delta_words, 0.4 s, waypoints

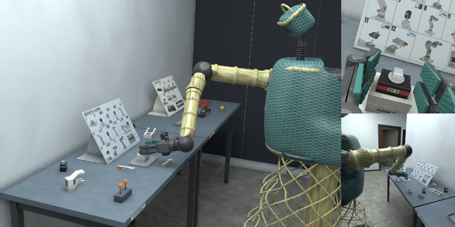R -111 684 1903, -90 25 35, 36 0 93, 60. Base. Camera 764, 1 25 97, 100 -3 0

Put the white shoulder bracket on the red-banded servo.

R right 55 up 12 away 3 tipnear 1 tipright 2 B500500500
